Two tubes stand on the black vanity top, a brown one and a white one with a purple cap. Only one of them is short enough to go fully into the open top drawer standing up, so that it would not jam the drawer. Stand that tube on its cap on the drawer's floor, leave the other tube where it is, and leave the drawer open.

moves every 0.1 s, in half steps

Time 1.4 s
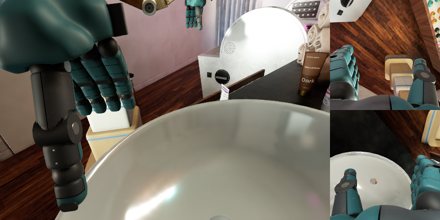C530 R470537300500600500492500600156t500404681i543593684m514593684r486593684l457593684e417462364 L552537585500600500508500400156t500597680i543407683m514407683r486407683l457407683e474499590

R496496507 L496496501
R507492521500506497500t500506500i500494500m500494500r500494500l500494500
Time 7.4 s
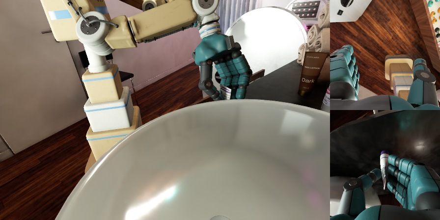C530 R541566373517592464590500543015t500477680i543519683m514519683r486519683l457519683e446515397 L552537585500600500508500400156t500597680i543407683m514407683r486407683l457407683e474500590

hold
Ri500495500r500495500l500495500
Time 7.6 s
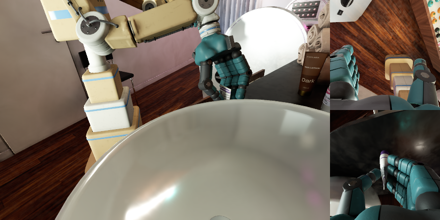C530 R541566373517592464590500543015t500476680i543517683m514517683r486517683l457517683e446515397 L552537585500600500508500400156t500597680i543407683m514407683r486407683l457407683e474500590

Ri500495500r500495500l500495500
hold
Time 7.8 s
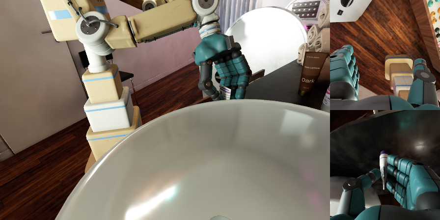C530 R541566373517592464590500543014t500476681i543516684m514516684r486516684l457516684e446515397 L552537585500600500508500400156t500597680i543407683m514407683r486407683l457407683e474500590

Ri500495500r500495500l500495500
Ri500495500r500495500l500495500
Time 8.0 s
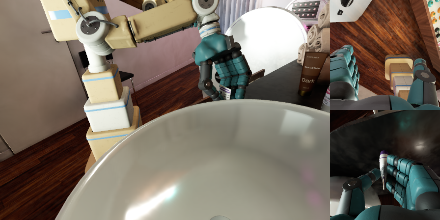C530 R541566373517592464590500543014t500475681i543515684m514515684r486515684l457515684e446515397 L552537585500600500508500400156t500597680i543407683m514407683r486407683l457407683e474500590

Ri500495500r500495500l500495500
Ri500495500r500495500l500495500
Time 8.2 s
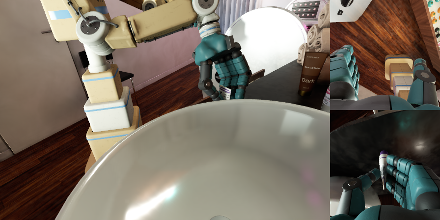C530 R541566373517592464590500543014t500475681i543515684m514515684r486515684l457515684e446515397 L552537585500600500508500400156t500597680i543407683m514407683r486407683l457407683e474500590

Ri500494500r500494500l500494500
hold
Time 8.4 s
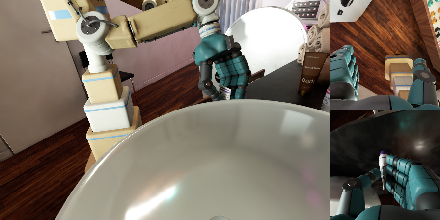C530 R541566373517592464590500543013t500475681i543514684m514514684r486514684l457514684e446515397 L552537585500600500508500400156t500597680i543407683m514407683r486407683l457407683e474500590

hold
Ri500494500r500494500l500494500
Rt500511496i500495498m500495498r500495498l500495498
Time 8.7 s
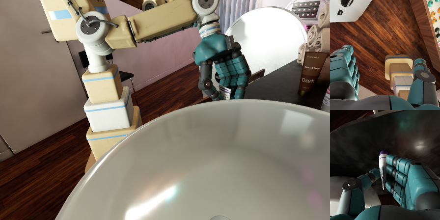C530 R541566373517592464590500543013t500475681i543513684m514513684r486513684l457513684e446515397 L552537585500600500508500400156t500597680i543407683m514407683r486407683l457407683e474500590

Rt500521491i500490496m500491496r500490496l500490496
Rt500529486i500487494m500487494r500487494l500487494
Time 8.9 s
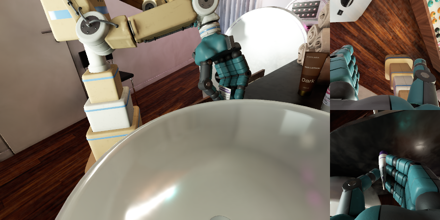C530 R541566373517592464590500543010t500476680i543512684m514512684r486512684l457512684e446515397 L552537585500600500508500400156t500597680i543407683m514407683r486407683l457407683e474500590

Rt500528487
hold
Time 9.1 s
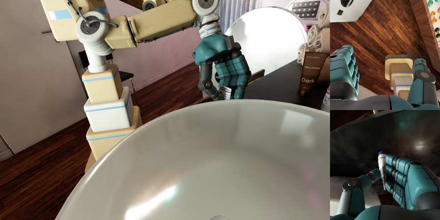C530 R541566373517592464590500543009t500477679i543512683m514512683r486512683l457512683e446515397 L552537585500600500508500400156t500597680i543407683m514407683r486407683l457407683e474500590

R497492500
R499478501
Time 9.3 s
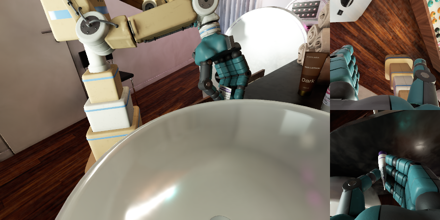C530 R541566373517592464590500543009t500477679i543512683m514512683r486512683l457512683e446515396 L552537585500600500508500400156t500597680i543407683m514407683r486407683l457407683e474500590

R500462503
R503452503499500499500
